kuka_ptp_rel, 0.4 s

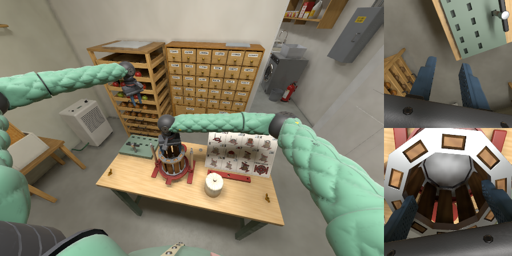R joints 77 9 -95 105 -105 86 -101, 583 216 202, 0 0 -100, -32 95 0, 87. L joints 96 63 -100 92 92 -85 83, 819 505 352, 0 0 -100, -81 58 0, 32. Torso joints 836. Camera 148 21 801, 73 12 -67, 17 -99 0

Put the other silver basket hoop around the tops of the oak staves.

R: PTP_REL {A1 0.04, A2 0.05, A3 0.02, A4 0.11, A5 0.11, A6 0.10, A7 0.03}
R: GRIP(71.7)
